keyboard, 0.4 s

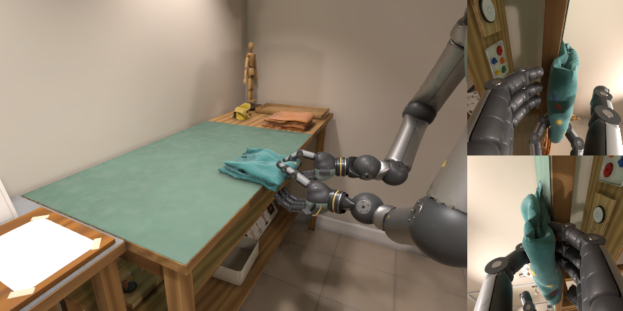R 176 373 862, -94 10 33, 9 100 -5, 8, tips 0 -16 147, 23 12 147, 0 10 143, -23 13 147. L 140 401 746, -77 11 63, -9 -99 5, 72, tips 0 78 144, 23 -11 146, 0 -11 146, -23 -12 147. Base. Camera 1207, 0 36 93, 100 1 0

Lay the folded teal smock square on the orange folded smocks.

R> x8 L> a17 r1 w10 x1
